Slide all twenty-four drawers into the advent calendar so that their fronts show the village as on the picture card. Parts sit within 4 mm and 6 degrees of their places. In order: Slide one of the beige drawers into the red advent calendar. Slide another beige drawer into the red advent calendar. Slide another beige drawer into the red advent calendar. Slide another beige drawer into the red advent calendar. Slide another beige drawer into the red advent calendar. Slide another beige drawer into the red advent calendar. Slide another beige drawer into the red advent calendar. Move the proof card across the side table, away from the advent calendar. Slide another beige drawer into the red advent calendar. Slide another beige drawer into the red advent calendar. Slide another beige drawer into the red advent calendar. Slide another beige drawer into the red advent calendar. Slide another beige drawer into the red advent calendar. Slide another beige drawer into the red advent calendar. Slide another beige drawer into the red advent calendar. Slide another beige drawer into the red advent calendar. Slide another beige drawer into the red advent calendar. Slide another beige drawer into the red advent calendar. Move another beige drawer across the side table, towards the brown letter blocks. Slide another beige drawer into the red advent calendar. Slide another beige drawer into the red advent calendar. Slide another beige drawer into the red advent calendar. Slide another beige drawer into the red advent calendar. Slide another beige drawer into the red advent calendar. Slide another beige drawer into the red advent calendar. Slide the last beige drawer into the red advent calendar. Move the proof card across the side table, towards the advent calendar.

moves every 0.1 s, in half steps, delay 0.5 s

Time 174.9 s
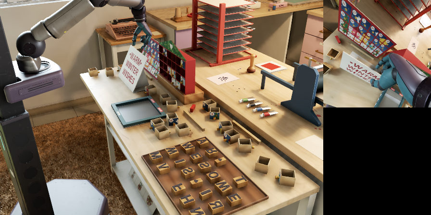C529 R463645684456587479579548537019t515523624i515571625m507543574r490540566l479539559e431566603

R496508495t500499500i500502500
hold
hold
hold
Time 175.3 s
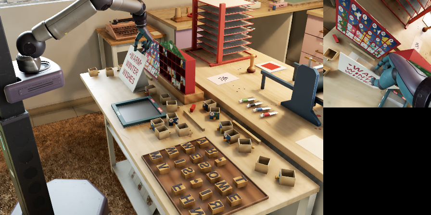C529 R463652685456588480579548537017t515524624i515569626m506543574r490540566l479539560e432568604

Rt500505500i500494500
hold
hold
Rt500504500i500494500
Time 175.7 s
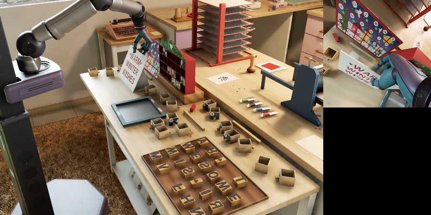C529 R462653684456588480580548537019t515523624i515571626m506544575r490540567l479539560e432568604

Rt500503500i500494500
Rt500503500i500494500
Rt500504500i501493500
Ri501494500
Rt500504500i501493500
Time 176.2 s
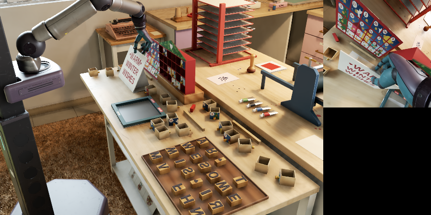C529 R462653684456588480580548537012t515528624i516565626m506544575r490540567l479539560e432568604

Rt500504500i501494499
Rt500504500i500495499
Rt500504500
Rt500501500i500499500
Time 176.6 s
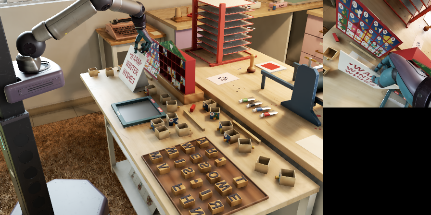C529 R462653684456588480580548537004t515532624i516558626m506544575r490540567l479539560e432568604

Rt500505498i501493497m500500499r500500499l500500499
Rt501511496i503486495m500500497r500500497l501500497
Rt501516494i503482492
Ri503484493m500500497r500500497
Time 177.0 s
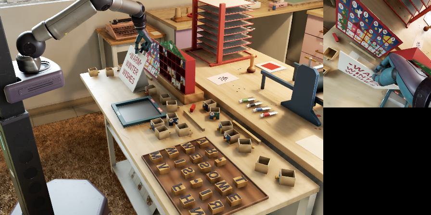C529 R462653684456588480580548537000t515536624i516552626m506544575r490540567l479539560e432568604

Rt501517494i501483493m501500497r500500497l501500497
Ri502484493m501500497r500500497
R498500499501500498500m500500497r500500497
R495500497m500500497r500500497l500500498
R494498495502500496500
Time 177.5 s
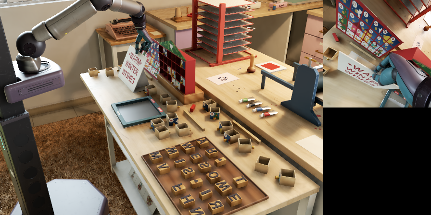C529 R462653684456588480580548537000t516537624i518550625m506544572r490540564l479539557e432568604

R494498495502500496500i503485493m500500497r500501497l500500498
R496498495
Rt503517494m500500497l500501498
hold
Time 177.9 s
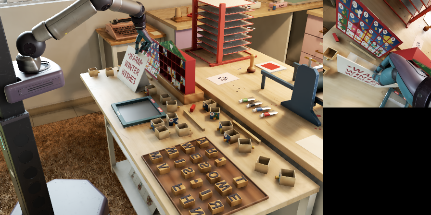C529 R462653684457588480580547537000t515537624i517549625m506544568r490540560l479539555e432568603

Rt503516494i503484493m500501498r499501499
hold
Rl500501499
R497500496501500498500r500502499
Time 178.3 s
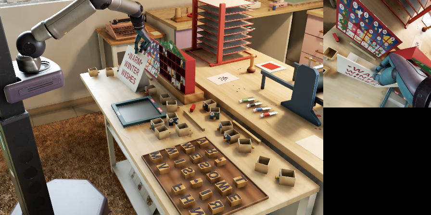C529 R461653684458589480581546537000t515538624i517550625m506544565r491540558l479539552e431567603

R491496495502500496500
R484492492504500493500
R477486488505502489500
R473484486506504488500
R466482483507504486500
R463482479507506486500e457440478
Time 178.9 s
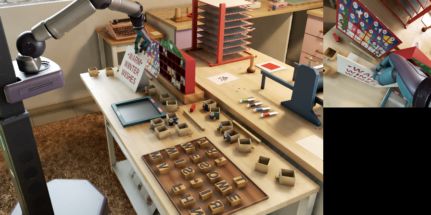C529 R461653684459589481581545538000t515538624i517550625m506545563r490543556l478541551e431566602

R456482476506506488500
R451486473504506488500
R446490475502506492500
R446492475503506495500
